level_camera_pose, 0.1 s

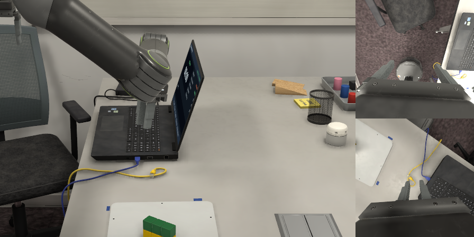R -89 622 1473, -14 98 -11, -62 0 79, 25. L -530 459 1708, 0 100 0, 100 0 1, 110. Camera 778, 0 38 92, 100 0 0
R478655618486598489438500579025 L368615677500600500600500501110

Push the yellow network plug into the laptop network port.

R479655618486598486428500569025
